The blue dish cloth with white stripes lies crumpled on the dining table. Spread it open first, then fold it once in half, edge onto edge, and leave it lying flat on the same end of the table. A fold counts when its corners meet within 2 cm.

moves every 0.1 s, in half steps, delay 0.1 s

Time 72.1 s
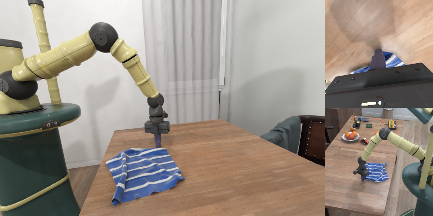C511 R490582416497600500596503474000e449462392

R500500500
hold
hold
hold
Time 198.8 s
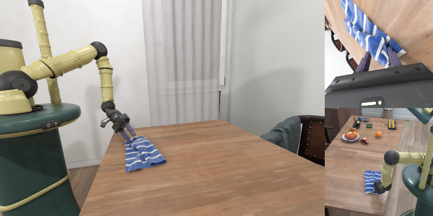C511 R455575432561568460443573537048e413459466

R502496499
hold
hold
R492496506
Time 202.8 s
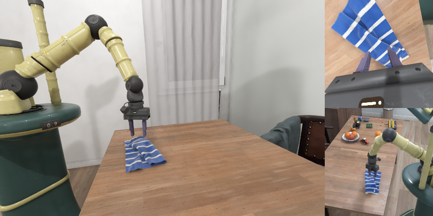C511 R470563408502600501401502515048e429441429

R533502439499470498500
R532504440500472500500
R531506438500472500500
R532510440500472500500
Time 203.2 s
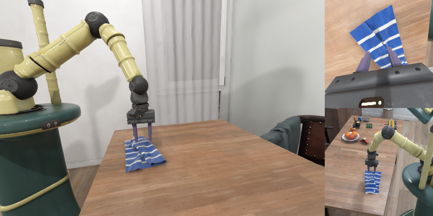C511 R477564396502600501400502495048e435443418

R530510441500474500500
R528512445502476499500
R525514447501478497500
R523514453499480498500
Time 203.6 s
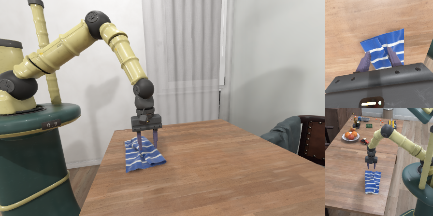C511 R484566382502600502404503473048e440446407

R519514460500482500500
R510508476500490500500
hold
hold
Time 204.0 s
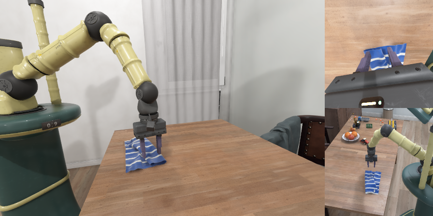C511 R487569375502600503407503463048e443450400

hold
R498510511500494500494
R497522521500488500487
R495530525500484500500
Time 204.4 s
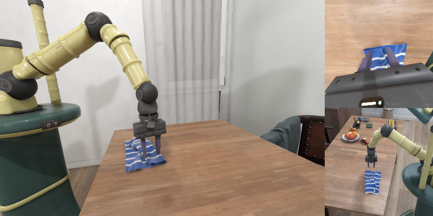C511 R487570377502600503408503460035e443450400

R497534521500484500500
R498532516500488500500
R500530510500492500500
R499518506
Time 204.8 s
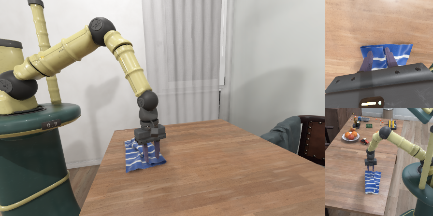C511 R487577381502600503413503451035e446455401

hold
hold
R500500500
R500504500
R500508500
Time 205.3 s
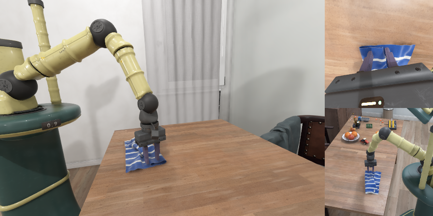C511 R487579381502600503413503450035e447456400

R500510500
R500508500
R500506500
R500504500
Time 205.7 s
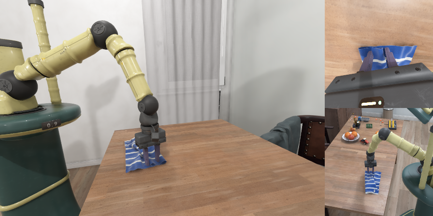C511 R487581382502600503413503450035e447458400

R500504500
hold
hold
R500500500
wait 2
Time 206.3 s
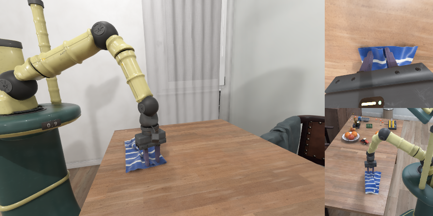C511 R487582382502600503413503450035e448458400

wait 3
R500498500
R500496500500500500492
hold
R501498502500500500494
R504500502
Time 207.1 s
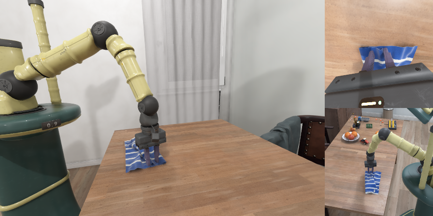C511 R487581382502600503413503451021e447458400

R504500502500500500493
hold
R501500502500500500495
R504500502
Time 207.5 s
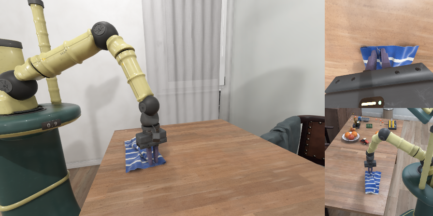C511 R487581382502600503413503451008e448458400

R504500502500500500495
R503500501
R503500501
hold
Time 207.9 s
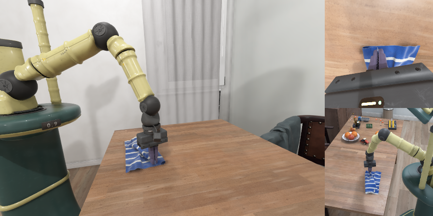C511 R488581382502600503413503451003e448459401

hold
hold
R500490500
R499480498
R498474497
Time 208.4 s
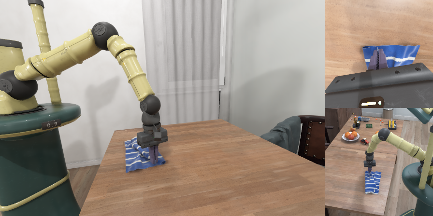C511 R488580382502600503413503451003e447458401

R497472495
R497472495
R494472495
R489472495
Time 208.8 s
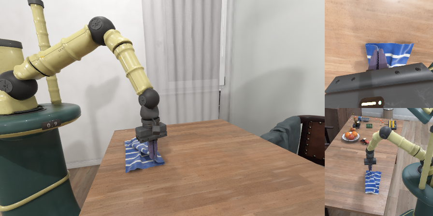C511 R488574381502600503413503451003e445454401

R487472495497500499500
R488476493
R489482495
R492490496
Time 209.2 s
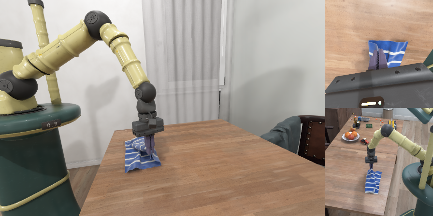C511 R485569380502600502413503450003e442449402

hold
hold
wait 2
R498498497498496504500
R493498493496492508500
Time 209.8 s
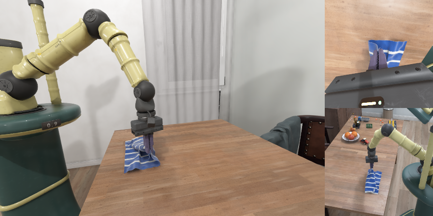C511 R484568380502600502413503451003e442447401

R490500490494490509500
R489502488492488510500
R488502489492488510500
R486500490491488511500
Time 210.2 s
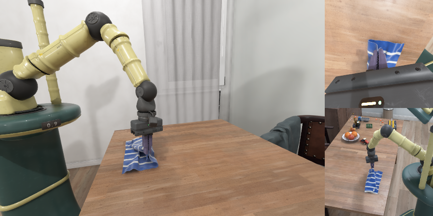C511 R483568378496600498417495444003e442449404

R488500489491486511500
R488502489489486512500
R487502487487486513500
R487502487487486513500
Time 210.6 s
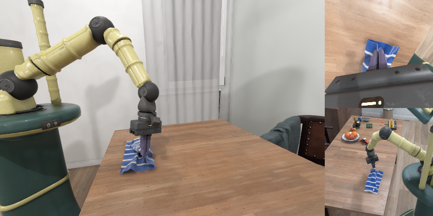C511 R480568376489599491423486438003e443452408

R487504487489486512500
R488506489487486513500
R488506489486486512500
R487508492486488512500
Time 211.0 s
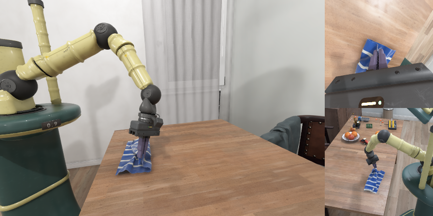C511 R477570373479596480433471432003e445456413

R489508491488488511500
R489510491488488511500
R489512491487490509500
R492514491487492509500
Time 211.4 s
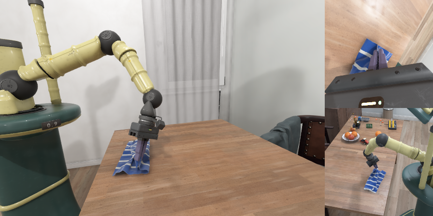C511 R475572372474591469443459429003e446461419

R493514493488492508500
R493512493490492507500
R495506496
hold
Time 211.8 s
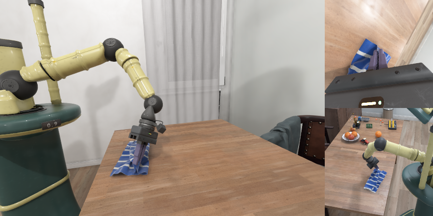C511 R473575370470587460450450430003e446467424

R500500500
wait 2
R501496502502506499500
R502494503505510497500
R502492503505514494500
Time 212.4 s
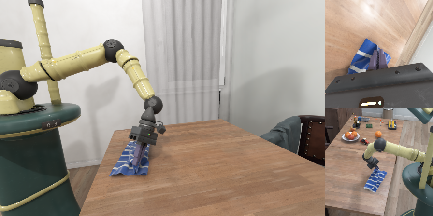C511 R473575370470586460449450430003e447467424

R502490503505516494500
R505490504508516494500
R506490505507518493500
R506488505507520493500
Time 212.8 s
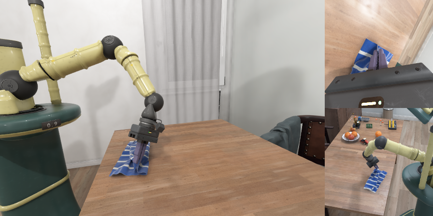C511 R474573371470590468439456434003e447464420

R504488507509520492500
R506488505509520492500
R507488507509522492500
R508486509508522490500
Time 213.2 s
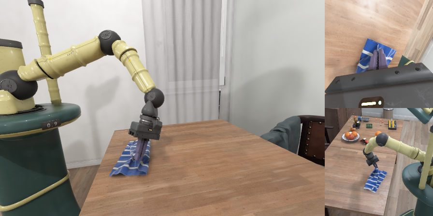C511 R475571372471593476429462441003e446460416

R508486509508522490500
R510486508507522488500
R513486508505522487500
R511484509504520485500
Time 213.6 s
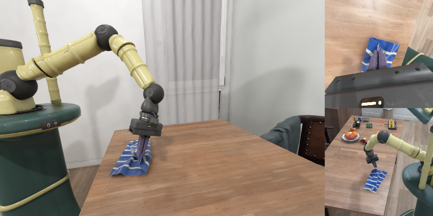C511 R477568373476596487416472454003e445456412

R510484510505520487500
R512484511505520487500
R514486510504520488500e491486501
R512486511504520488500
